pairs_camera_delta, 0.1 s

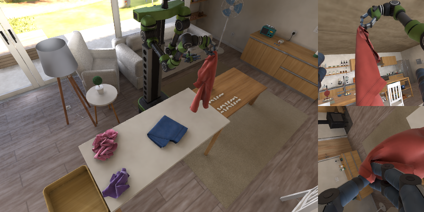R 398 -396 1233, 73 36 58, -67 56 48, 0, tips 0 -5 145, 12 6 148, -12 3 146. L 331 -462 1669, 6 28 -96, -96 28 2, 126, tips 0 75 145, 12 -74 146, -12 -73 147. Base. Camera 2140, 5 -66 -75

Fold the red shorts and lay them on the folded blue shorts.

R: position x=+0 y=+0 z=+0 rotation rx=+0.0 ry=+0.1 rz=+0.0 thumb thumb_x=+0 thumb_y=+32 thumb_z=-22 index index_x=+0 index_y=-28 index_z=-16 middle middle_x=+0 middle_y=-25 middle_z=-15 | L: position x=+0 y=+0 z=+0 index index_x=+0 index_y=+0 index_z=+0 middle middle_x=+0 middle_y=+0 middle_z=+0
